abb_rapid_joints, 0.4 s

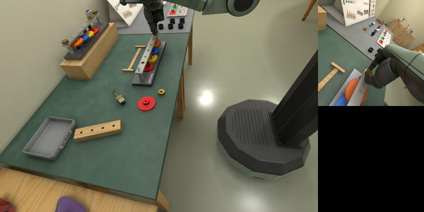R joints -1 33 76 -38 -105 78, 690 -107 919, -1 0 -100, 3 -100 0, 10, tips 19 34 149, 21 75 150, 8 53 82, -13 49 73. Torso joints 680. Base. Camera 450 665 1310, 24 -58 -78, -97 -20 -15
MoveAbsJ [-1.4,33.0,75.9,-38.4,-105.1,77.8], vmax, fine, tool0;
g_MoveTo 10.2;
Set_thumb [19.5,34.4,148.5];
Set_index [20.8,74.8,149.8];
Set_middle [8.4,52.8,81.6];
Set_ring [-13.4,48.9,72.6];
Set_torso [679.9];
Set_base [0.0,0.0,0.0];

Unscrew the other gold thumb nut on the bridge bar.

MoveAbsJ [2.5,23.1,92.6,-26.8,-89.7,42.5], vmax, fine, tool0;
g_MoveTo 0.0;
Set_thumb [20.5,49.0,144.0];
Set_index [23.2,59.6,144.8];
Set_middle [8.5,53.8,76.3];
Set_ring [-13.4,50.5,68.6];
